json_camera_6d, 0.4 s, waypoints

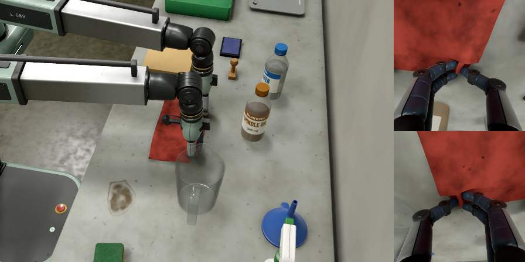R -6 55 1252, 5 65 76, 15 -76 64, 6, tips 0 -11 142, 12 13 144, -12 12 144. L 20 -67 1362, 2 70 71, 16 -71 69, 4, tips 0 10 142, 12 -12 144, -12 -11 144. Camera 991, 6 -66 -75
{"right": {"position": [-0.006, 0.055, 1.252], "rotation": [-0.987, -0.086, 0.134, 0.152, -0.757, 0.636], "gripper": 0.006, "thumb": [0.000, -0.011, 0.142], "index": [0.012, 0.013, 0.144], "middle": [-0.012, 0.012, 0.144]}, "left": {"position": [0.020, -0.067, 1.362], "rotation": [-0.987, -0.099, 0.127, 0.159, -0.705, 0.691], "gripper": 0.004, "thumb": [0.000, 0.010, 0.142], "index": [0.012, -0.012, 0.144], "middle": [-0.012, -0.011, 0.144]}}

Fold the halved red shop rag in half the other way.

{"right": {"position": [-0.005, 0.053, 1.257], "rotation": [-0.987, -0.081, 0.138, 0.152, -0.752, 0.641], "gripper": 0.000, "thumb": [0.000, -0.007, 0.142], "index": [0.012, 0.008, 0.144], "middle": [-0.012, 0.008, 0.144]}, "left": {"position": [0.019, -0.062, 1.361], "rotation": [-0.987, -0.100, 0.127, 0.160, -0.706, 0.690], "gripper": 0.000, "thumb": [0.000, 0.007, 0.142], "index": [0.012, -0.006, 0.144], "middle": [-0.012, -0.008, 0.144]}}
